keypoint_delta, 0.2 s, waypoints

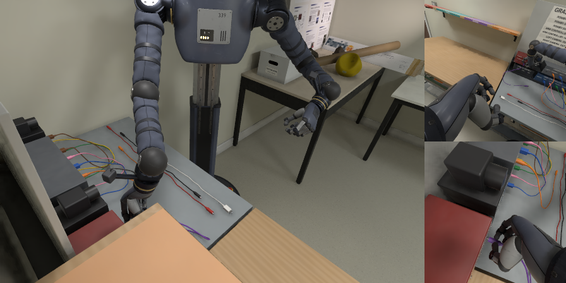R -188 629 429, 6 82 -57, -62 48 63, 0, tips 17 35 106, 18 56 108, 7 45 63, -10 43 56, -22 42 51. L 292 492 773, -76 65 5, 8 1 100, 13, tips 17 -27 107, 17 -67 108, 6 -44 74, -10 -40 66, -21 -39 60. Base. Camera 786, 4 59 81, 100 -6 0

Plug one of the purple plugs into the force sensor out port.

R498501498496502503502498497t503513493i503488493m500500500r500500500l500500500 L500500500499500504499500495t500500500i500500500m500500500r500500500l500500500 B500500500
